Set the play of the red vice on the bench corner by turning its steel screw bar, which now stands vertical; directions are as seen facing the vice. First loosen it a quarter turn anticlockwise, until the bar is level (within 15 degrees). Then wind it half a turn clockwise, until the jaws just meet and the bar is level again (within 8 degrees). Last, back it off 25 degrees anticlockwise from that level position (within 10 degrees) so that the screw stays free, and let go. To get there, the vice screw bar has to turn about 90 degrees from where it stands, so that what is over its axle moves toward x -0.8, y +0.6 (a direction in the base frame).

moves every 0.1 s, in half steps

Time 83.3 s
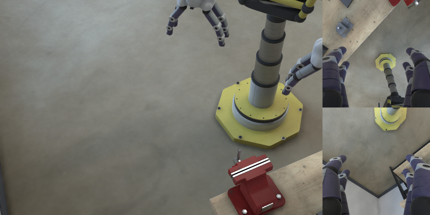C552 R514771563500600500592500460202t529383735i529616735m471616735r471384735e437723645 L613755457500600500408500540202t529617735i529383734m471383734r471617734e717724479

Rt500501500i500499500m500499500r500501500
R501506487494498499500t500512500i500488500m500488500r500512500e500490508
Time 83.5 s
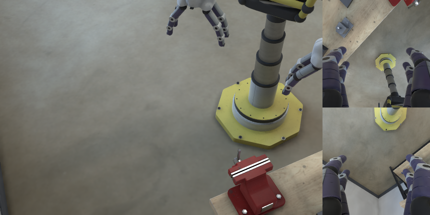C552 R514771563500600500592500461202t529385735i529615735m471615735r471385735e437723645 L613755457500600500408500540202t529617735i529383734m471383734r471617734e717723479

R503516465486494501500e498494509
R506524441476490501500t500510499i500489499m500489499r500511499
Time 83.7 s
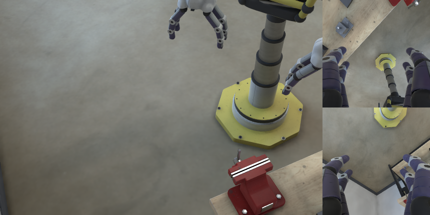C552 R514773558500600494593498463184t529395735i529605735m471605735r471395735e437722646 L613755457500600500408500540202t529617735i529383734m471383734r471617734e717724479

R510534424467488501500t500506499i500490499m500490499r500510499
R514538413463486500500t500505500i500489500m500489500r500511500
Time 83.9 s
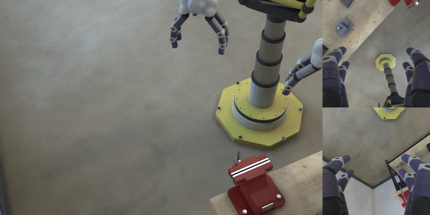C552 R516777549500599483595495468173t529399734i529598734m471598734r471402734e437725645 L613755457500600500408500540202t529617735i529383734m471383734r471617734e717724479

R513536409461486498500t500506500i500488500m500488500r500512500
R511534408459486499500t500508500i500488500m500488500r500512500
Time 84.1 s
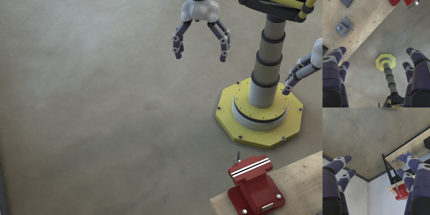C552 R517781539501596471596491474162t529403734i529591735m471591735r471409735e436729645 L613755457500600500408500540202t529617735i529383734m471383734r471617734e717724479

R508534410457486499500t500508500i500488500m500488500r500512500
R508534410457486499500t500508500i500488500m500488500r500512500
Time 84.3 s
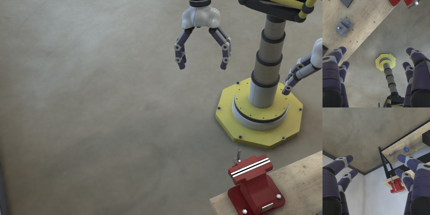C552 R518784528503591458597488481149t529409734i529583734m471583734r471417734e435734645 L613755457500600500408500540202t529617735i529383734m471383734r471617734e717724479

R510532412457486499500t500509500i500488500m500488500r500512500
R511534410457486499500t500509500i500488500m500488500r500512500e484566514
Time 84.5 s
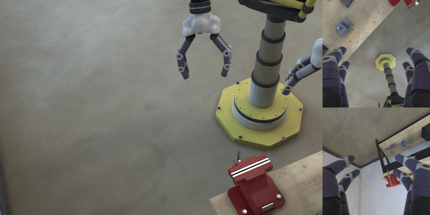C552 R520788518506584446598486488135t529415734i529575734m471575734r471425734e434740645 L613755457500600500408500540202t529617735i529383734m471383734r471617734e717724479

R511538410457486499500t500510500i500488500m500488500r500512500e486570513
R511536410458486497500t500510500i500488500m500488500r500512500e490576510
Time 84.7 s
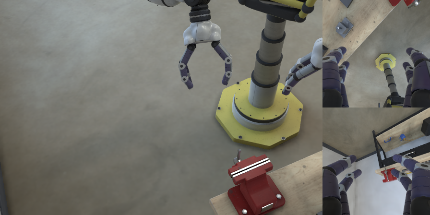C552 R521791508508577436599485495121t529421734i529568734m471568734r471432734e433746645 L613755457500600500408500540202t529617735i529383734m471383734r471617734e717723479

R511540406458486497500t500510500i500488500m500488500r500512500e491588508 Le498504498
R511536406457486499500t500510500i500488500m500488500r500512500e497592505
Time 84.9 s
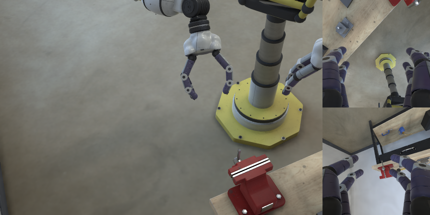C552 R522795497513567427599484502107t529428734i529561734m471561734r471439734e433754644 L613755457500600500408500540202t529617735i529383734m471383734r471617734e717724479

R514532411457486499500t500511500i500488500m500488500r500512500e501594504
R514532413457486499500t500512500i500488500m500488500r500512500e506600501
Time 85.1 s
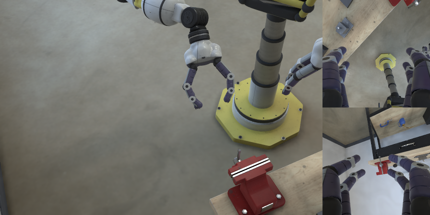C552 R524798487517557420598485510093t529435734i529553734m471553734r471447734e433762643 L614755457500600500408500540202t529617735i529383734m471383734r471617734e717723479

R513536405457486499500t500512500i500488500m500488500r500512500e513610495
R516536401457486499500t500512500i500488500m500488500r500512500e522610487
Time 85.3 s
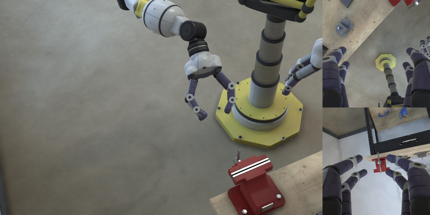C552 R526801476521546414598487517077t529443734i529546735m471546735r471454734e435772641 L613756457500600500408500540202t529617735i529383734m471383734r471617734e717724479

R520534404457486499500t500512500i500488500m500488500r500512500e531616483
R519532408457486499500t500512500i500488500m500488500r500512500e541624481
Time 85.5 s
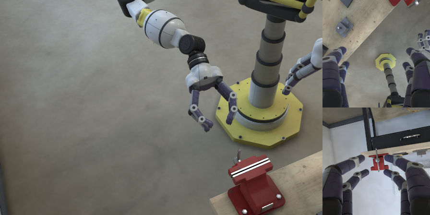C552 R529803465527534410596490525062t529451734i529538735m471538735r471462735e438781639 L614755457500600500408500540202t529617735i529383734m471383734r471617734e716724479

R518530404457486499500t500512500i500495500m500495500r500505500
R516524413461488498500t500512500i500495500m500495500r500505500e566640474
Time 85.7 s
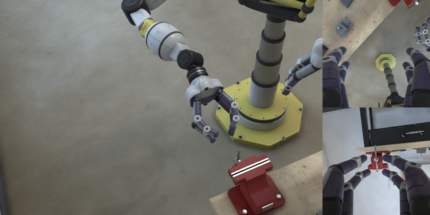C552 R531806455532521408595494532050t529459734i529534734m471534734r471466734e443791635 L613755457500600500408500540202t529617735i529383734m471383734r471617734e717724479

R515518425465492497500t500512500i500496500m500496500r500504500e573636476
R512514442471496498500t500502500i500494499m500494499r500506499e569616479
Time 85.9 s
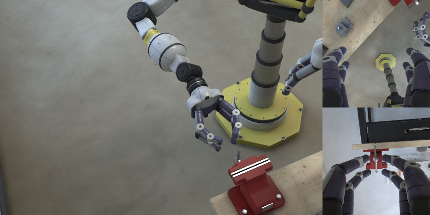C552 R533807447536511407593496536039t529466734i529531734m471531734r471469734e449801631 L613755457500600500408500540202t529617735i529383734m471383734r471617734e717724479

R512510452477496499500t500510496i500481494m500481494r500519494e561592481
R509508465484498499500t500504499i500495499m500495499r500505499e550568483
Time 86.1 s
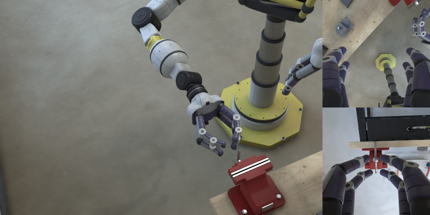C552 R534807444538506408592499538033t529467733i529526733m471526733r471475733e454808629 L613755457500600500408500540202t529617735i529383734m471383734r471617734e716724479

R507504476487500499500t500511497i500489496m500489496r500511496e537550490
R504500489t500497501i500506502m500506502r500494502e526538497
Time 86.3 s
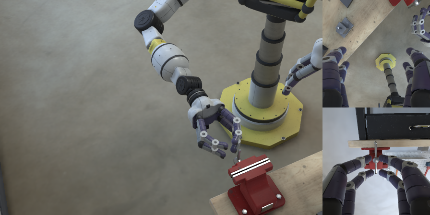C552 R535807441539501408592500539019t529474732i529519731m471519731r471481731e457810627 L613755457500600500408500540202t529617735i529383734m471383734r471617734e717724479

R503500495496502499500t500497502i500510503m500510503r500490503e516528501
R500500498r500489504e511518502
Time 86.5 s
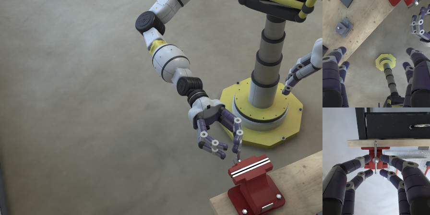C552 R535807440539500408592500539032t529470734i529527734m471527734r471473734e458812627 L613755457500600500408500540202t529617735i529383734m471383734r471617734e717724479

Ri500506502m500506502e507512503
hold
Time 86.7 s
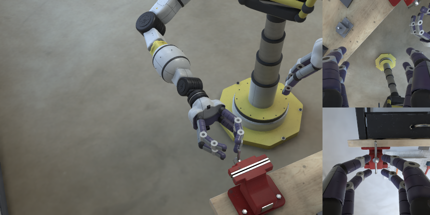C552 R535807440539500408592500539035t529470734i529530734m471530734r471470735e459813627 L613755457500600500408500540202t529617735i529383734m471383734r471617734e717724479

hold
R504500489
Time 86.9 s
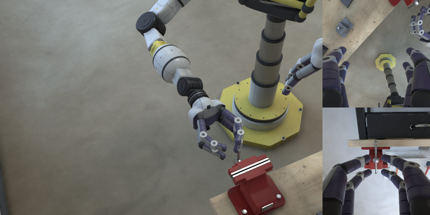C552 R535807440538500408592500538035t529470734i529530735m471530735r471470735e459814627 L613755457500600500408500540202t529617735i529383734m471383734r471617734e717724479

R509500474
R514500460
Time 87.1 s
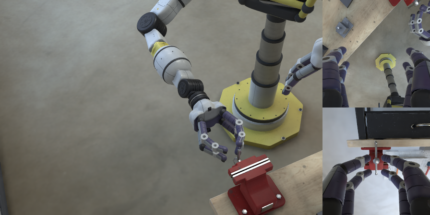C552 R536807437539500408592500539035t529470734i529530735m471530735r471470735e460813625 L613755457500600500408500540202t529617735i529383734m471383734r471617734e717724479

R517500455e533500462
R516502460e534506466
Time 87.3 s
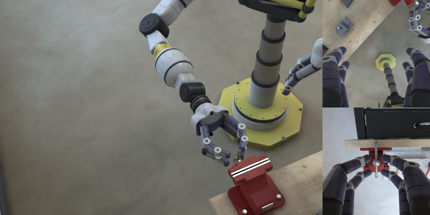C552 R538807432539500408592500539035t529470734i529530735m471530735r471470735e463812621 L613755457500600500408500540202t529617735i529383734m471383734r471617734e717724479

R514504468e529508473
R510504478e523508483
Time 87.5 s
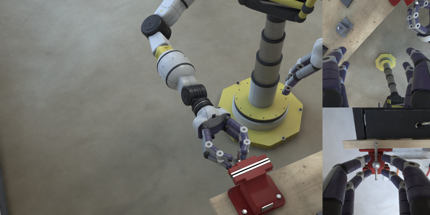C552 R539808429539500408592500539035t529470734i529530735m471530735r471470735e466811618 L613755457500600500408500540202t529617735i529383734m471383734r471617734e716724479

R507502484e518506488
R504500491e513506493
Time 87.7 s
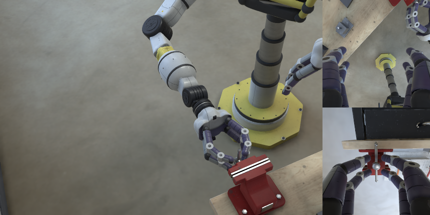C552 R540808427539500408592500539035t529470734i529530735m471530735r471470735e467811616 L613755457500600500408500540202t529617735i529383734m471383734r471617734e717724479

Re507508496
Re504508501
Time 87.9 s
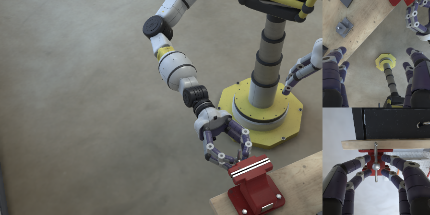C552 R540808427538500408592500538035t529470734i529530735m471530735r471470735e468811616 L613756457500600500408500540202t529617735i529383734m471383734r471617734e717724479

R498502500500502500500e502506502
hold
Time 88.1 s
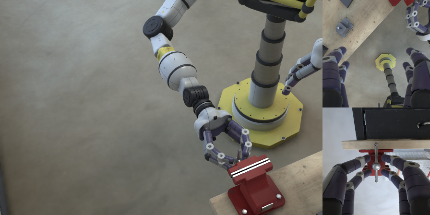C552 R540808427538500407593500538035t529470734i529530735m471530735r471470735e468812616 L613755457500600500408500540202t529617735i529383734m471383734r471617734e717724479

R500500500
Ri500499500m500499500r500501500
Rt500504500i500495500m500495500r500505500
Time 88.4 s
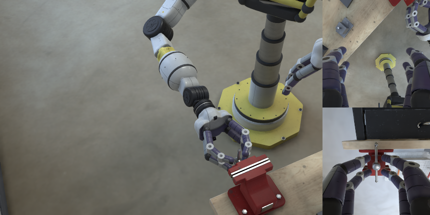C552 R540808427538500407593500538035t529470734i529530735m471530735r471470735e468812616 L613755457500600500408500540202t529617735i529383734m471383734r471617734e717724479

R500500500
Rt500504500i500495500m500495500r500505500
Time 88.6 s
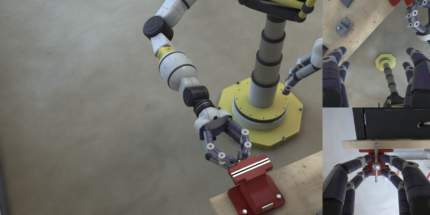C552 R540808427538500407593500538028t529473734i529527735m471527735r471474735e468812616 L613755457500600500408500540202t529617735i529383734m471383734r471617734e717724479

Rt500504500i500495500m500495500r500505500
Rt500504500i500495500m500495500r500505500
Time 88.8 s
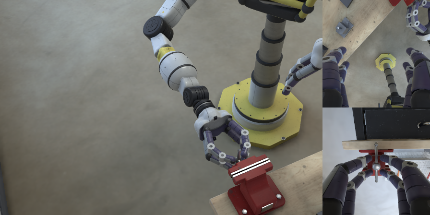C552 R540808427538500407593500538024t529475734i529524735m471524735r471476735e468812616 L613755457500600500408500540202t529617735i529383734m471383734r471617734e717724479

Rt500504500i500495500m500495500r500505500
Rt500504500i500495500m500495500r500505500
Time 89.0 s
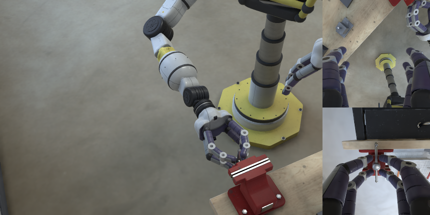C552 R540808427538500407593500538018t529478734i529521735m471521735r471479735e468812616 L613755457500600500408500540202t529617735i529383734m471383734r471617734e717724479

Rt500504500i500495500m500495500r500505500
Rt500504500i500495500m500495500r500505500
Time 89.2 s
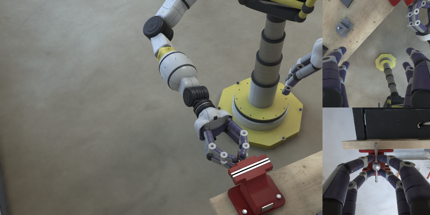C552 R540808427538500407593500538012t529480734i529518735m471518735r471482735e468812616 L613755457500600500408500540202t529617735i529383734m471383734r471617734e717724479

Rt500504500i500495500m500495500r500505500
Rt500504501i500499500m500499500r500501500
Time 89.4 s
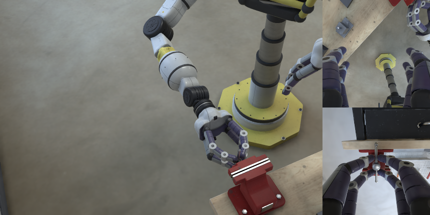C552 R540808427538500407593500538008t529483734i529516735m471516735r471484735e468812616 L613755457500600500408500540202t529617735i529383734m471383734r471617734e717724479

Rt500504500i500500499
Rt500505498i500489496m500489496r500511496
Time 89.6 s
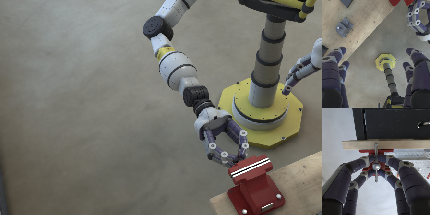C552 R540808427538500407593500538007t529485735i529517735m471517735r471484735e468812616 L613755457500600500408500540202t529617735i529383734m471383734r471617734e717724479

Rt500514492i500474488m500474488r500526488
Rt500523488i500461480m500461480r500538480
Rt500525487i500460479m500460478r500540478
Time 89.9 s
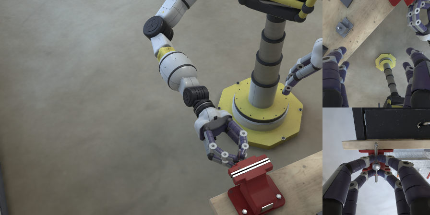C552 R540808427538500407593500538002t529486733i529514734m471514734r471486734e468812616 L613755457500600500408500540202t529617735i529383734m471383734r471617734e717724479

hold
hold
R500498500494500520500
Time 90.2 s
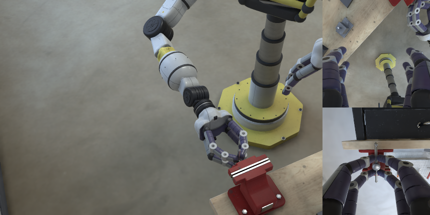C552 R540808427538500407593502538002t529486733i529514734m471514734r471485734e468812616 L613755457500600500408500540202t529617735i529383734m471383734r471617734e717724479

R500498500484500540500
R500498500474500563500
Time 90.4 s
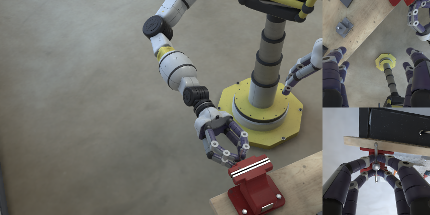C552 R540808427538500407591521537002t530486733i529514734m471513734r471485735e468811616 L613755457500600500408500540202t529617735i529383734m471383734r471617734e717724479

R500496500468500580500
R500496500464500591500
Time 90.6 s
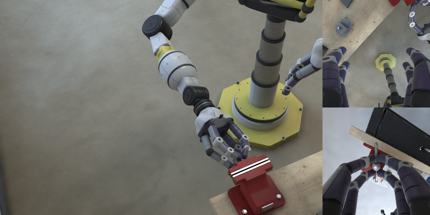C552 R540808427538500407579553532002t530486733i529514734m471514734r471486734e467810616 L613755457500600500408500540202t529617735i529383734m471383734r471617734e717724479

R500496498462500598500
R500496498462500598500
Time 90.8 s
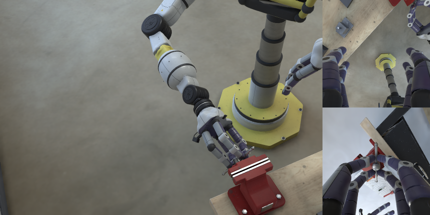C552 R540808427538500407553582522002t530486733i529514734m471514734r471486734e467809616 L613755457500600500408500540202t529617735i529383734m471383734r471617734e717724479

R502496500462500592500
R502496498468500580500
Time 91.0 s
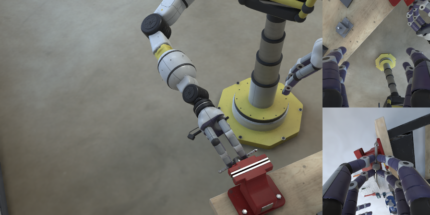C552 R539808427538500407523597510002t530486733i529514734m471514734r471486734e466808616 L613755457500600500408500540202t529617735i529383734m471383734r471617734e717724479

R502496498476500560500
R502498498482500541500
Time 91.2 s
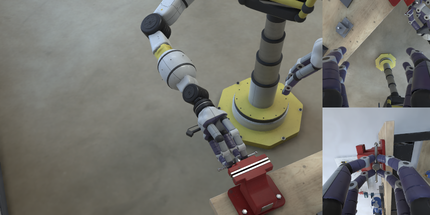C552 R539808427538500407503600501002t530486733i529514734m471514734r471486734e466807616 L613755457500600500408500540202t529617735i529383734m471383734r471617734e717724479

R502498498492500518500
hold
